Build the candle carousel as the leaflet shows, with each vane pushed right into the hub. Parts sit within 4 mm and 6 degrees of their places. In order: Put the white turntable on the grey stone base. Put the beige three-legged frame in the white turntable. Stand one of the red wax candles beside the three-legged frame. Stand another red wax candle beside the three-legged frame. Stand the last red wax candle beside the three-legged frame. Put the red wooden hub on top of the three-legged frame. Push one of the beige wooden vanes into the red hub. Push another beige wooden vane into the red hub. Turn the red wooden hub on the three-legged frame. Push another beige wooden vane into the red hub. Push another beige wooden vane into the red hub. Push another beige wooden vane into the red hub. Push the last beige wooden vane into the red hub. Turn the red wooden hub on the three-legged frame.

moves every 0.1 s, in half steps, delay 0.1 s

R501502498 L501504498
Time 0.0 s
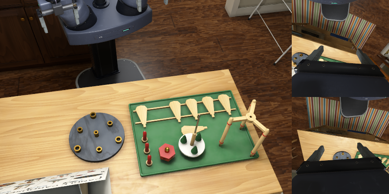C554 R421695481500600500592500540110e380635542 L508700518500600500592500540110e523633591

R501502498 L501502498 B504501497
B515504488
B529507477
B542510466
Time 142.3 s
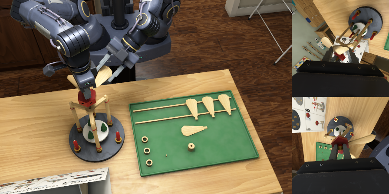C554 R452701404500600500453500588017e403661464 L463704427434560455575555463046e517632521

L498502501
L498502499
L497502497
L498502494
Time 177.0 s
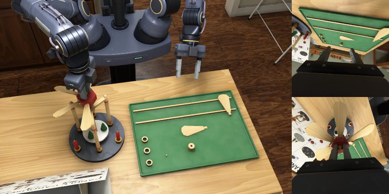C554 R451701404501600499528500596017e405657466 L546733448494573432598516509063e554636542

R499502502500488500500 L530514502498498494500e493498490
R499502502500492500500 L519510503
R499502502500494500500 L518510503499498496500e487494489
R499502502500494500500 L521512502
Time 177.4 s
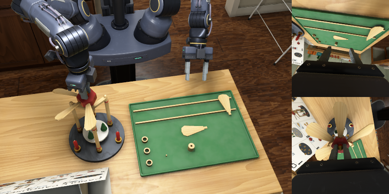C554 R451701404501600500521500598017e405657466 L551736448497573431599513510059e553635540

R499502502500494500500 L519512501499498496500
R499502502500494500500 L522514504
R499502502500490500500 L524514504499498496503
R499502502500482500500 L548524501498496494500
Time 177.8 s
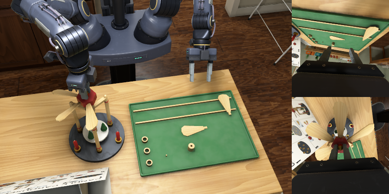C554 R451701404501600500515500599017e404657466 L556738448499572431599511511059e553635538

R501502504500476500500e498508494 L570534499497494490500
R501502502500472500500 L579538499499494488496e506508453
R499502502500472500500 L579536499499494490500
R499502502498476501500 L575538500499496490500
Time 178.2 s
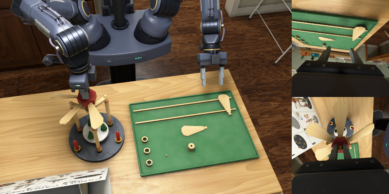C554 R451701404501600500495500600017e404659465 L572745447507572431599504514062e555638528

R499502502498482501500 L568544500498496492506
R499502502500488500500 L548558495498496494500
R499502502500492500500 L529570492499498496500
L516566491
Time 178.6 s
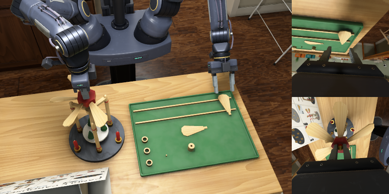C554 R451701404501600500485501599017e403659465 L583757446511571430599500516058e560644513

L513558494
L507538496
L503524497
L500512500e496506487
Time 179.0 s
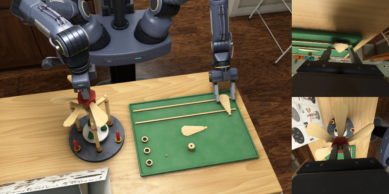C554 R451701404501600499485501599017e403659465 L586766444512570430599500516058e563651504

hold
hold
hold
L498504499
hold
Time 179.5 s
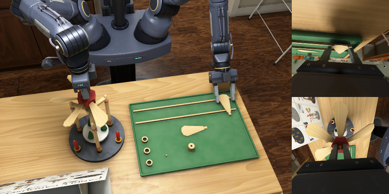C554 R451701404501600499485501599017e403659465 L586766444512570430599500516058e563651502

L498504499
hold
L498502501500500500460
L499500502500500500460
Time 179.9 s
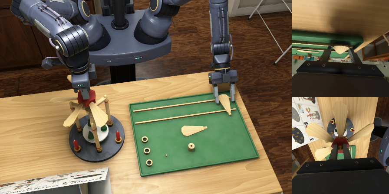C554 R451701404501600499485501599017e403659465 L585767444512571430599500516058e563652502

L499500502500500500460
hold
L498502501500500500460
L498502501500500500490
L499502502500500500490
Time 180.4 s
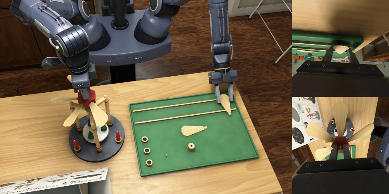C554 R451701404501600499485501599017e403659465 L585767444512571430599500516045e563651502

L499502502500500500490
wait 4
L499492502
L499478502
L494462502
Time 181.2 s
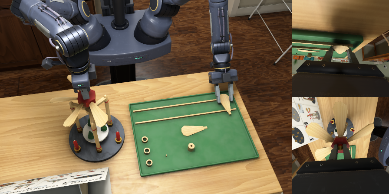C554 R451701404501600499485501599017e403659465 L585765444512571430599500516045e562650504

L490452503
L473450501498502501500
L454452498499506504500
L437458497500508506500
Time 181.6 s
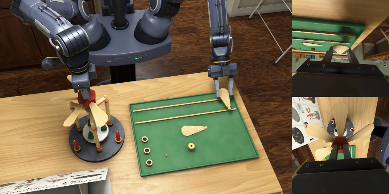C554 R451701404501600499485501599017e403659465 L580754444509571430599501515045e559643515

L430462495500508508500
L427464498498508509500
L427464499498508509500
L425464498498508509500
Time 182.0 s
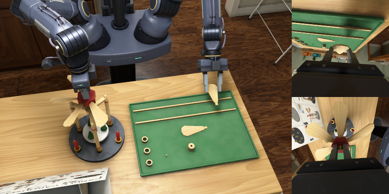C554 R451701404501600499485501599017e403659465 L565745443501570429599507509045e555638524

L424466496501508510500
L426466496501508510500
L428466495498508509500
L424464496498508509500
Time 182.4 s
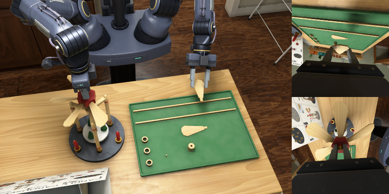C554 R451701404501600499485501599017e403659465 L549737442492570429599514503045e554636533

L424468496500508508500
L441476498500506506500
L460486499500504506500
L468490498499504504500
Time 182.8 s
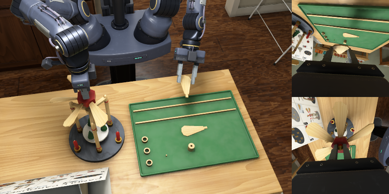C554 R451701404501600499485501599017e403659465 L537731441486569429598519499045e553636537

L471490500499504504500e488496503
L469488500501504504500
Re503502497 L458484499502506506500e476492505
L454480498500506506500
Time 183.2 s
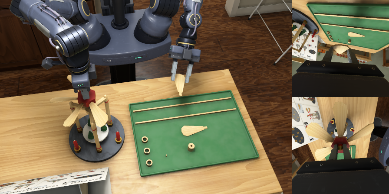C554 R451701404501600499485501599017e403658465 L531728440482569430598521496045e551634537

L446476500500506508500
L438470501503508510500
L432468500503512512500
L428466501502514514500e485494506
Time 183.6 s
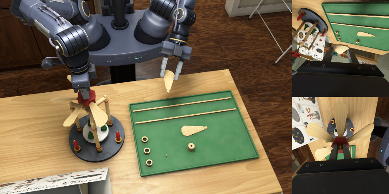C554 R451701404501600499485501599017e403659465 L518721440473568432596528490045e548633540

L423462501502516516500
L421460501502518516500
L424460502502518514500
L422458503502518514500
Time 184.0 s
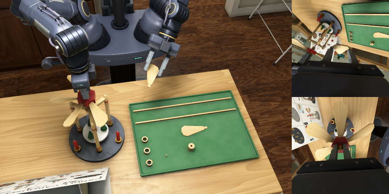C554 R451701404501600499485501599017e403659465 L502712440458566437590538480045e545633540

L422460503504518515500
L425466500504516515500
L426470496502516514500
L425480492501514512500
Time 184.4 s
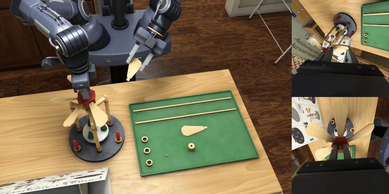C554 R451701404501600499485501599017e403659465 L485704439444562445582548470045e542632537

L423492486503514512500
L426504481503512510500
L430508474503510510500
L446508469502506506500
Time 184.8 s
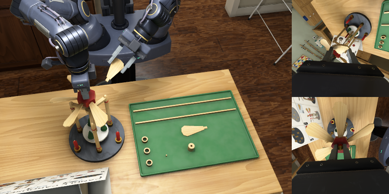C554 R451701404501600499485501599017e403659465 L470704435435559452576555464045e533632526

L462504467501504504500
L477502475
L489502482
L497500490
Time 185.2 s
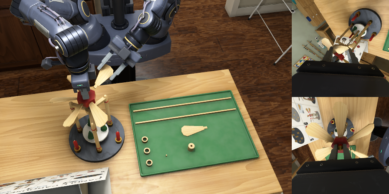C554 R451701404501600499485501599017e403659465 L463704429433558454574556463045e528633520

hold
hold
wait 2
L498502501
L498500499
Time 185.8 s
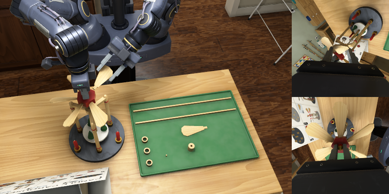C554 R451701404501600499485501599017e403659465 L463704428433558454574556464045e527633519

L495500495501500502500
L495500495
L495500497501500502500
L496500499
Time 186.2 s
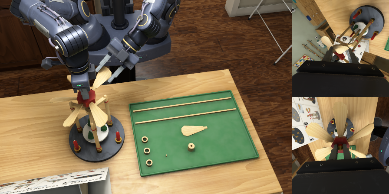C554 R451701404501600499485501599017e403659465 L462704427432558454573557464045e526633518

hold
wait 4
L500502500
L498502499
L497502497
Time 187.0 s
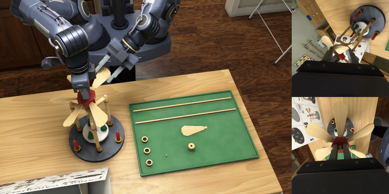C554 R451701404501600499485501599017e403659465 L462704426432558454573557464045e526633517

L497502497
L497502497
L497502497
L496502495
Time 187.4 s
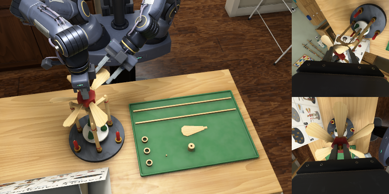C554 R451701404501600499485501599017e403659465 L461704425432558454574557464045e525633516

L498502494
L499502496
L497502497
L496502495
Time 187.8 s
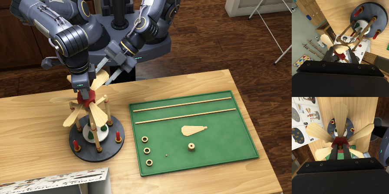C554 R451701404501600499485501599017e403659465 L460704423432558454573557464045e524634515

L496500495
L498500494
L499500496
L501502504
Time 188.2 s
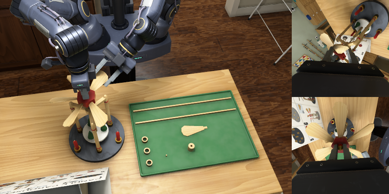C554 R451701404501600499485501599017e403659465 L460704422432558454573557464045e523634514

hold
hold
L501500502
hold
hold
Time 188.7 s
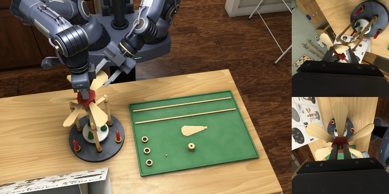C554 R451701404501600499485501599017e403659465 L460704422432558454574557464044e523634514

L500500500
L499500498
hold
L500502500
hold
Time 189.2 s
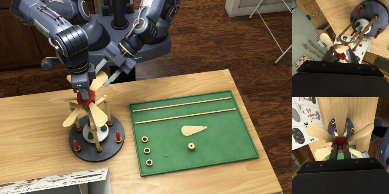C554 R451701404501600499485501599017e403659465 L460704422432558454573557464044e523634514

hold
hold
L500502500500500500518
hold
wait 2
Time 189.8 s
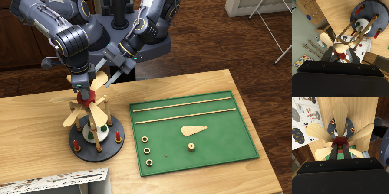C554 R451701404501600499485501599017e403659465 L460704422432558454573557464062e523634514

hold
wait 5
L508494508
L519486516
L531480522500498500500
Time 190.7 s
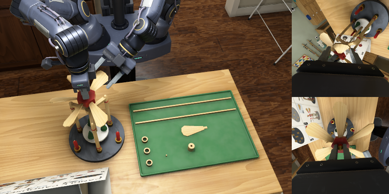C554 R451701404501600499485501599017e403659465 L461703422432558454573557464062e524634516

L540478524500494500500
L549488520499486498500
L553502512497480497500
L554514506497474497500
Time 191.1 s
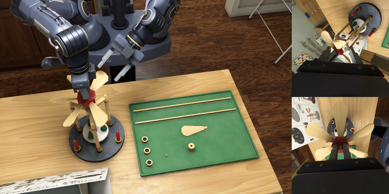C554 R451701404501600499485501599017e403659465 L470700426436558449576557469062e530632524

L552522502499470496500
L554526500499468496500
L552526500497466497500
L554526501497466497500
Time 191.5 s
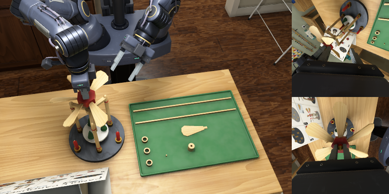C554 R451701404501600499485501599017e403659465 L483704426453559434583554489062e532631529

L557528503497468497500
R501500502500496500500 L555528505496468495500
R501500502500492500500 L557528505498466494500
R499500502498486501500 L554526506499468496500
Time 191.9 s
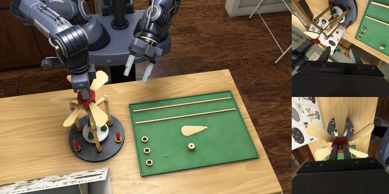C554 R451701404501600500483500598017e403659465 L493709427470558424585552506062e532631532

R499500502498482501500 L553528504497468497500e499500496
R501500502500478500500 L557528503497468497500
R501502502500474500500 L559528502499468496500
R499502502500472500500 L556530499503468495500
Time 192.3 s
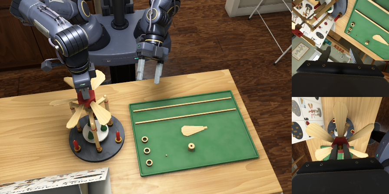C554 R451701404501600499468501595017e403659465 L505714427490558419583550526062e531631531

R499500502500472500500 L554534493507468496500
R499500502501472502500 L552538486510470497500
R501502504499472502500 L550540480512470497500
R501502504498472501500 L548540480514470498500
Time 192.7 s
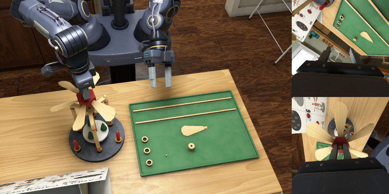C554 R451701404500600500449500586017e403660464 L517721425511562423575546547062e521631525

R499500504500472500500 L547538483516472498500
R499500502500472500500 L549540482516470498500
R501500502500472500500 L547540483514470498500
R501502504500472500500 L548540485515470500500
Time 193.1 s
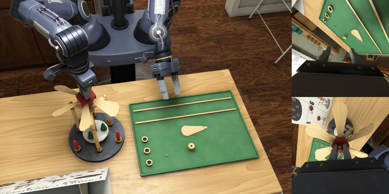C554 R451701404501600499430501572017e402660464 L528730420530571436562537569062e515635514

R501502504500472500500 L548540487515470500500
R501500502499472502500 L546538487515472500500
R501500502501472502500e502510491 L542538486515472500500
R501502504500472500500 L536538486515472500500
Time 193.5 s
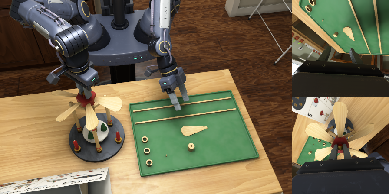C554 R451700404500600500417500555017e402661463 L538738416542577452545528585062e516640501

R499502502500474500500 L525536487516472504500
R499502504500478500500 L516536489515472508500
R501502504500480500500 L510538491513472511500
R501502502500486500500 L502536493511474511500
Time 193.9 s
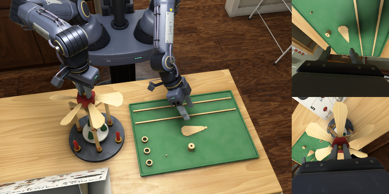C554 R451701404501600500409501541017e401662463 L542745413546583469527520594062e518647490

R501502502500492500500 L498534494512474513500
L500536494514472513500
L502538491514474513500
L502538491512474513500
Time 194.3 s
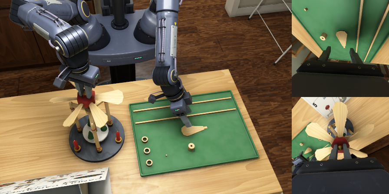C554 R451701404501600500407501536017e402662462 L542752411543589487506512599062e520655481

L502536493511474511500
L498532494511478509500
L498526494508482508500
L499518496506486507500
